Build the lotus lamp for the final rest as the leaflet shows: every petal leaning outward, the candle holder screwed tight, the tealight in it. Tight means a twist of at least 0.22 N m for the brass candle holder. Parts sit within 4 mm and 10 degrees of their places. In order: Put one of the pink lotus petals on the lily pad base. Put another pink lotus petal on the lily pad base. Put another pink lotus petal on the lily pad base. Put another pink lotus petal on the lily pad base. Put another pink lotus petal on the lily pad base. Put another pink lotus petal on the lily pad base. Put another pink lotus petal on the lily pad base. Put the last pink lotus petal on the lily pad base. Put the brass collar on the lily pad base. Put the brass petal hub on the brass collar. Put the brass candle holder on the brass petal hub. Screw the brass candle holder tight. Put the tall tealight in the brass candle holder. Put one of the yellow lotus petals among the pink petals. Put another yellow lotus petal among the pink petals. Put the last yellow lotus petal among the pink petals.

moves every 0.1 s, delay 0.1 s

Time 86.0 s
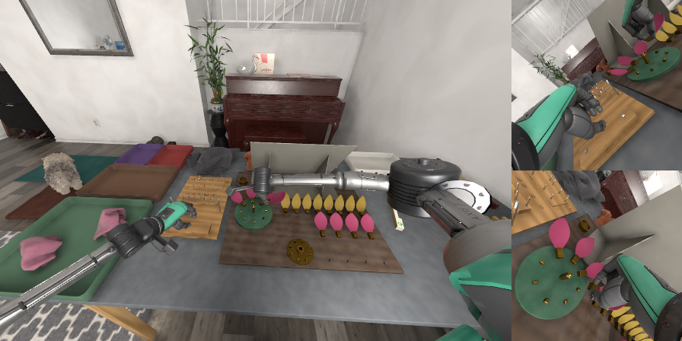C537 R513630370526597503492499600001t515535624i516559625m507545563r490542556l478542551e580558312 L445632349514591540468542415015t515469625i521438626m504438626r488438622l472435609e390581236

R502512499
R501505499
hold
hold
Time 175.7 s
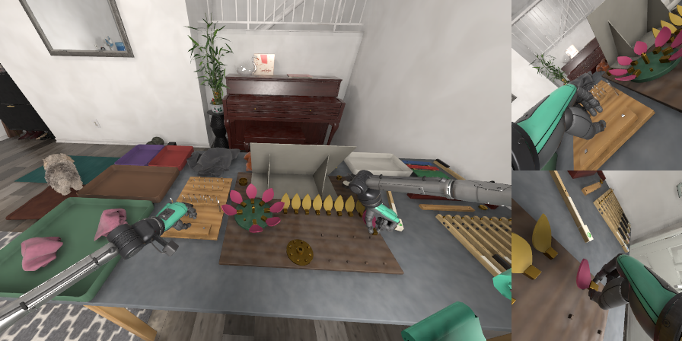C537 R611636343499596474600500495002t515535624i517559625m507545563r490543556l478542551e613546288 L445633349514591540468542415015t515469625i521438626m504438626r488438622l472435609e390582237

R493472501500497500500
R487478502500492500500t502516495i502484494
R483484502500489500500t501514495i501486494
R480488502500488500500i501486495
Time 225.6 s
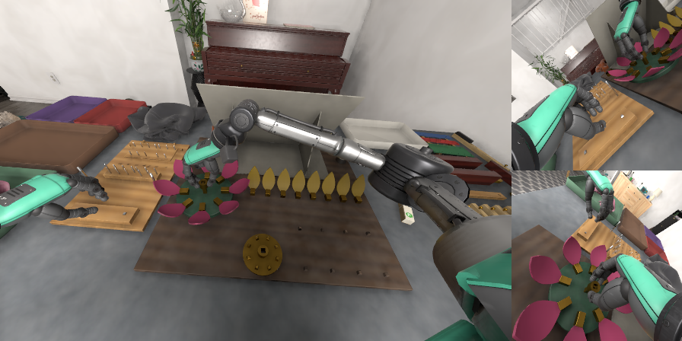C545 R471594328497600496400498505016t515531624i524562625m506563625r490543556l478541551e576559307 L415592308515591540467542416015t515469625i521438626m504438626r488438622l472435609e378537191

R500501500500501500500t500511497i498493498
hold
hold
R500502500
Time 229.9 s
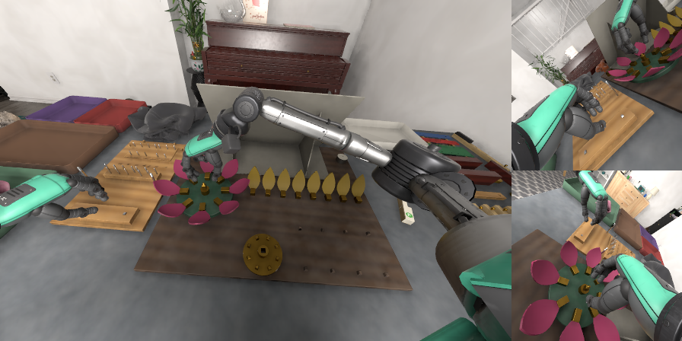C545 R474586328498600498400498508033t515523625i524571626m506571625r490540566l479540559e578556307 L415592308515591540467542416015t515469625i521438626m504438626r488438622l472435609e378537191

R534490492502504499500
R535495493501502499500
R536499493
R537501493
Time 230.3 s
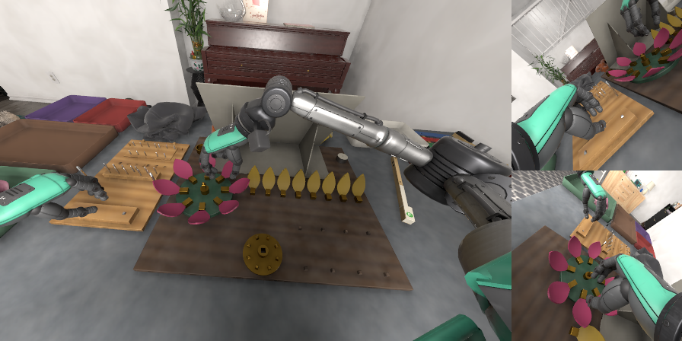C545 R490581324500600501401500513033t515523625i524571626m506571625r490540566l479540559e595552300 L415592308515591540467542416015t515469625i521438626m504438626r488438622l472435609e378536191

R537501492
R537501492
R537500493
R537501493
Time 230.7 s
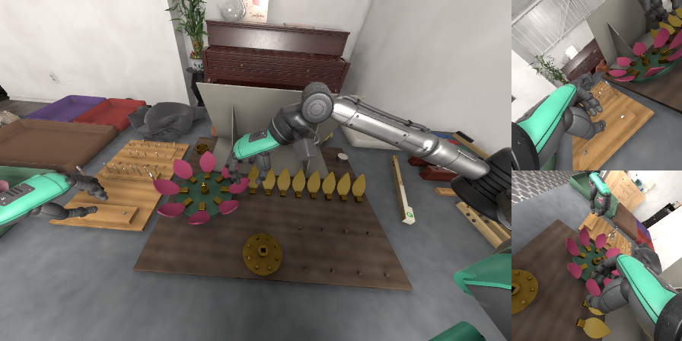C545 R504582321500600501401500513033t515523625i524571626m506571625r490540566l479540559e606550292 L415592308515591540467542416015t515469625i521438626m504438626r488438622l472435609e378536190

R537502493
R537501494
R537501495
R536500495
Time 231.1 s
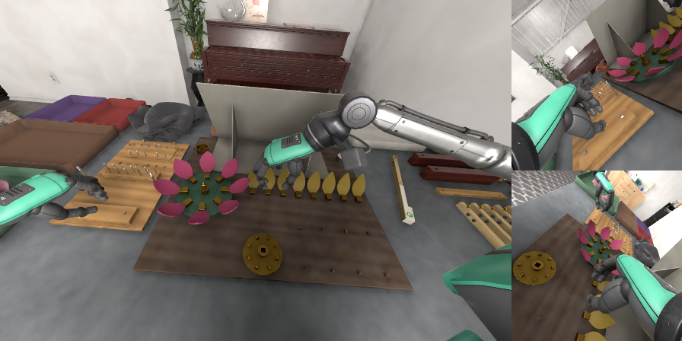C545 R522582318500600501401500513033t515523625i524571626m506571625r490540566l479540559e620541274 L415592308515591540467542416015t515469625i521438626m504438626r488438622l472435609e378536190

R529500495
R519501497
R510501499
R504500500
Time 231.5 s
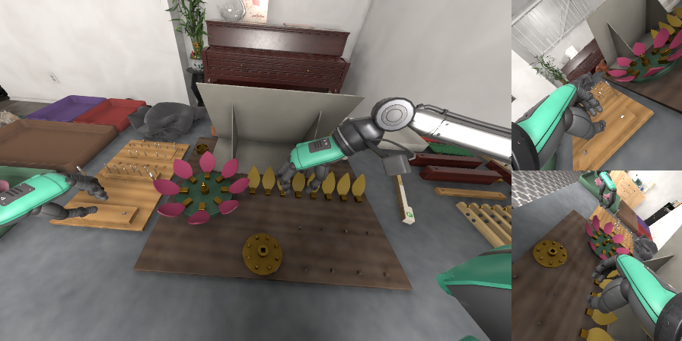C545 R532582316500600501401500513033t515523625i524571626m506571625r490540566l479540559e624537266 L415592308515591540467542416015t515469625i521438626m504438626r488438622l472435609e378537191

hold
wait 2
Lt500504501i500494502m500497501r500501499
Lt499517502i501479503m500486502r501510492l502505498
Lt500532501i502467501m501471502r502522474l505519487
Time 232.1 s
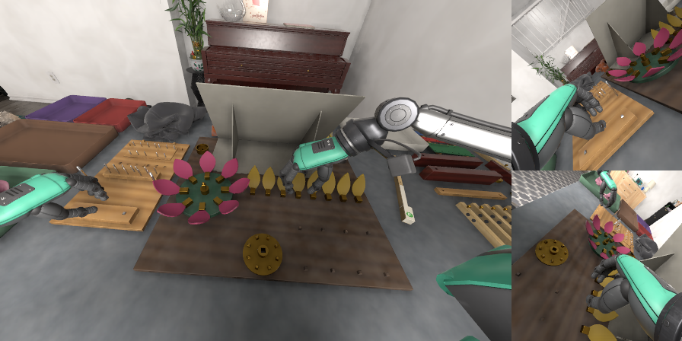C545 R533583316500600500401500513033t515523625i524571626m506571625r490540566l479540559e624536265 L415592308515591540467542416017t515469625i521437626m504438626r488438622l472435609e378536190

Lt500536498i502468497m502468500r502520458l508527468
Lt501527496i502477495m502470497r502511460l505518459
Li501489497r501501476l501505469
Lr500499491l499498485
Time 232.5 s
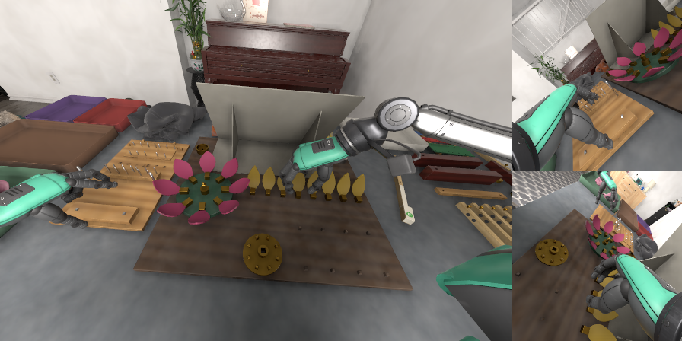C545 R533583316500600500401500513033t515523625i524571626m506571625r490540566l479540559e624536265 L415592308515591540467542416090t515507625i523401627m506402627r490462578l480463577e378536190

Lm500498500r500500497l500500496
Lr500499496l500500496
hold
Ll500500498
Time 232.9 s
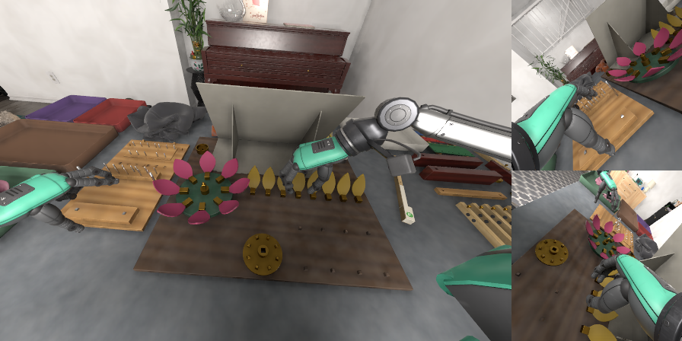C545 R533583316500600500401500513033t515523625i524571626m506571625r490540566l479540559e624536265 L415592308515591540467542416096t515512623i524394624m506394625r490461568l479462562e378536190

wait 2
Ll500499500
L501497498500501500500t500490502i500505501m500504500
L505490494499503501500t500485502i500510501m500510500
L511482491497505501500t499485501i500512501m500512500
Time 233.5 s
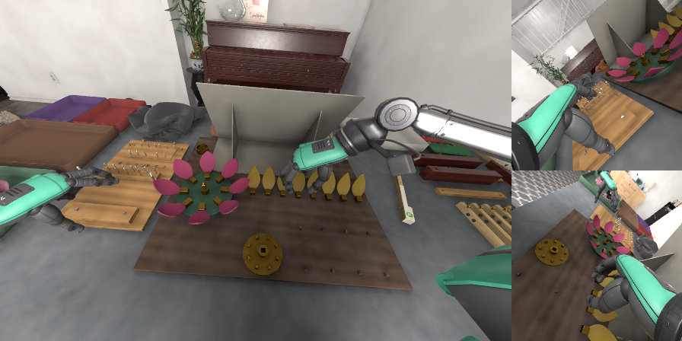C545 R533583316500600500401500513033t515523625i524571626m506571625r490540566l479540559e624536265 L415591307515591539466542416094t516507624i524399626m506396625r490460566l479461560e378535190

L519477488496508502500t499489500i500508499m500512500
L527478486495510503500t500490500i500508499m500512500
L535486486495512503500t500488500i500510500m500512500
L541493487494513503500t500487500i500511500m500512500
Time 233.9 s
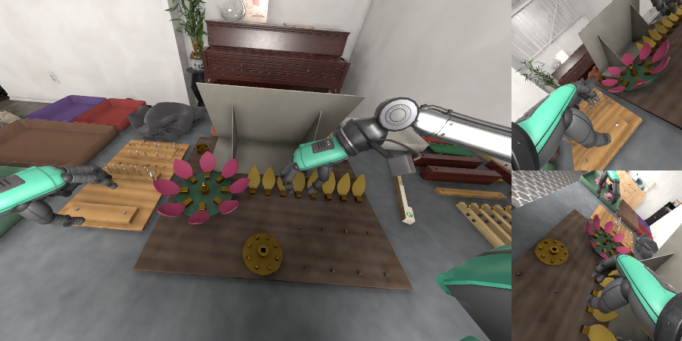C545 R533583316500600500401500513033t515523625i524571626m506571625r490540566l479540559e624536265 L423583302516593533456536418067t515493625i524410626m506410625r490460566l479461560e379534188

L543495488494513504500t500490500i500511500m500512500
L543495487494513504500t500492500i500511500m500511500
L544496486494513504500t500496499i500503500m500503499r500500499
L544497487495513504500t500501500i500501500m500501500r499500500
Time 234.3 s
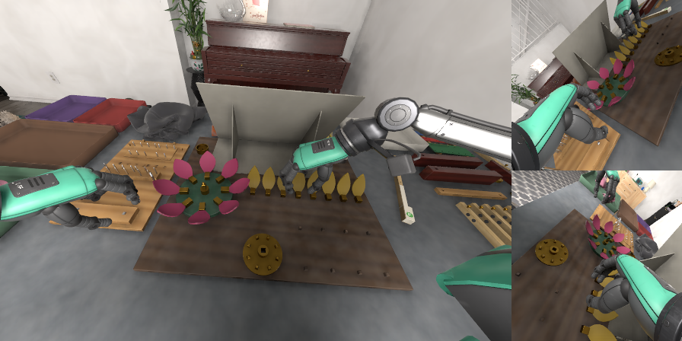C545 R533583316500600500401500513033t515523625i524571626m506571625r490540566l479540559e624536265 L441581296515596521439526425039t515479625i524424626m506426626r490460566l479461560e377539195

L544498490495512504500t500499500i500502500m500501500
L544499493496511504500t501487497i499509498m500508498r500500498l500500498e503526546
L545500495497511504500t500498500i500504500m500503500r501500500l500501500e507524550
L546501495497510504500e512522553
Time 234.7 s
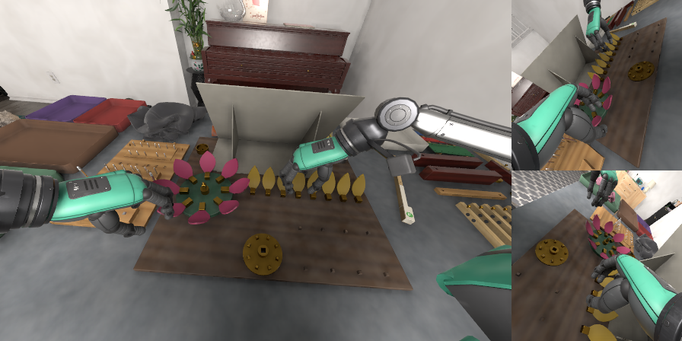C545 R533583316500600500401500513033t515523625i524571626m506571625r490540566l479540559e624536265 L462580291512599511423516438025t515471623i523431625m506431624r490460565l478461559e378553218

L546502496496510504500r500500501e517520555
L545502497497510504500e522516555
L546503498497510504500e526512553
L545504498497509503500e530509550
